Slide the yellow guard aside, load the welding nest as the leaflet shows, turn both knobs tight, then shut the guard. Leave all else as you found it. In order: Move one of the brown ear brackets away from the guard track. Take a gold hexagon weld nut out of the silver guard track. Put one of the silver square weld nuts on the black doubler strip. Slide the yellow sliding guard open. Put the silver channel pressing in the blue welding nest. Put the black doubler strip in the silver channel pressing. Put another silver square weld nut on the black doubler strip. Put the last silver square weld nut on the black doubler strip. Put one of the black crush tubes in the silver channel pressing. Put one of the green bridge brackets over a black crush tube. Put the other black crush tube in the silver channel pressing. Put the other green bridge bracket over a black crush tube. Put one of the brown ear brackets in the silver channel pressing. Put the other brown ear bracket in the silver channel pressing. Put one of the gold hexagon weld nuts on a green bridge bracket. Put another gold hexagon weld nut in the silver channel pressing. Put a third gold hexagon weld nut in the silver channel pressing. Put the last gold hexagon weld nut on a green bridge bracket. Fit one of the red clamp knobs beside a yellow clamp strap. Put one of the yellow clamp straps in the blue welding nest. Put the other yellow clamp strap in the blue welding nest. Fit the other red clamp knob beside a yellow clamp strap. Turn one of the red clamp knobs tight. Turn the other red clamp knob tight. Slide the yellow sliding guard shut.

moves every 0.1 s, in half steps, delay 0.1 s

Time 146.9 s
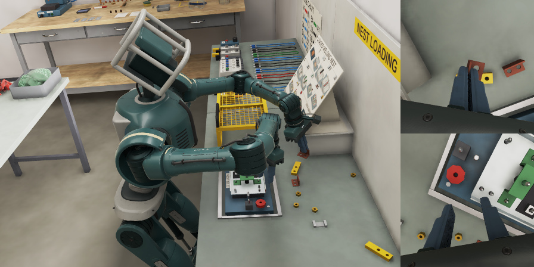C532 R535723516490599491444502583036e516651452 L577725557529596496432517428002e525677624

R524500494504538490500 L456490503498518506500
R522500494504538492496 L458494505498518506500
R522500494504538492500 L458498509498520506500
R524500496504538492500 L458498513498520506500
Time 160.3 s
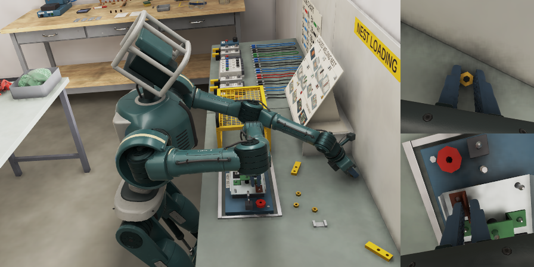C532 R527735524499599487400500505010e519657460 L624748543559580512519500402019e530689578

R500500500 L502500500
hold
hold
L500500500500502500500
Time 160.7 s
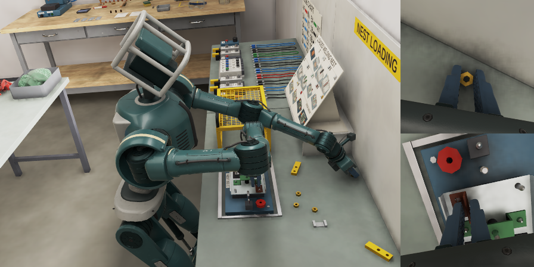C532 R527735524499599487400500505010e518657460 L624748543559580512520500402019e530689577

hold
hold
R500482500
R502464500
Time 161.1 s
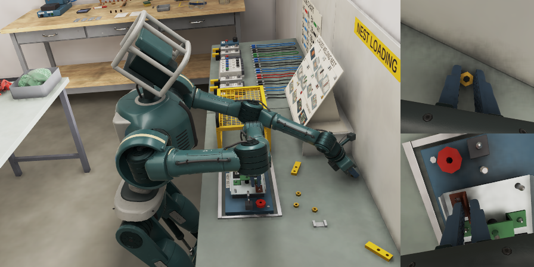C532 R527735524499599487400500505010e518658460 L624748543559580511519500402019e530689578

R508452494500494500500
R514454484500486500505 L498498500
R523472470502476500500 L494484500
R529490461502470500504 L486466504
